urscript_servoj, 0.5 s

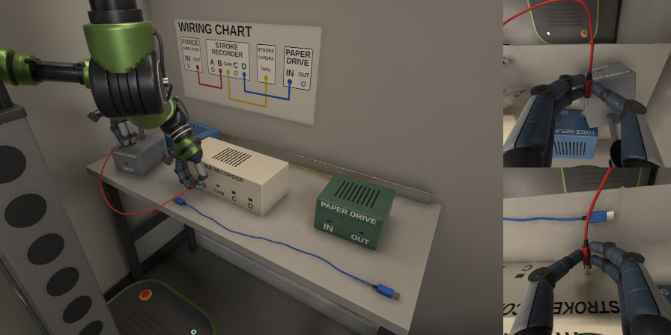R joints -45 -11 82 -29 -99 -44, 281 -97 54, 1 0 -100, -3 100 0, 7, tips 0 -13 144, 12 12 146, -12 10 146. L joints -41 -25 106 -33 -105 -56, 245 156 133, 0 0 -100, 9 100 0, 6, tips 0 13 144, 12 -10 145, -12 -10 145. Torso joints 820. Base. Camera -225 -684 561, 69 50 -52, 58 -82 -2
servoj([-0.7798, -0.1902, 1.4227, -0.5026, -1.7283, -0.7734]) # right
rq_move(241) # right
set_thumb([0.000, -0.013, 0.144]) # right
set_index([0.012, 0.012, 0.146]) # right
set_middle([-0.012, 0.010, 0.146]) # right
servoj([-0.7158, -0.4377, 1.8555, -0.5734, -1.8260, -0.9791]) # left
rq_move(242) # left
set_thumb([0.000, 0.013, 0.144]) # left
set_index([0.012, -0.010, 0.145]) # left
set_middle([-0.012, -0.010, 0.145]) # left
set_torso([0.820])
set_base([0.000, 0.000, 0.0000])

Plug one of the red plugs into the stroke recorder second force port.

servoj([-0.7418, -0.1640, 1.3995, -0.5138, -1.7187, -0.8008]) # right
rq_move(255) # right
set_thumb([0.000, 0.008, 0.134]) # right
set_index([0.012, -0.007, 0.137]) # right
set_middle([-0.012, -0.010, 0.136]) # right
servoj([-0.7148, -0.4367, 1.8548, -0.5736, -1.8260, -0.9804]) # left
rq_move(255) # left
set_thumb([0.000, -0.011, 0.132]) # left
set_index([0.012, 0.013, 0.133]) # left
set_middle([-0.012, 0.013, 0.133]) # left
set_base([0.000, 0.000, -0.0003])
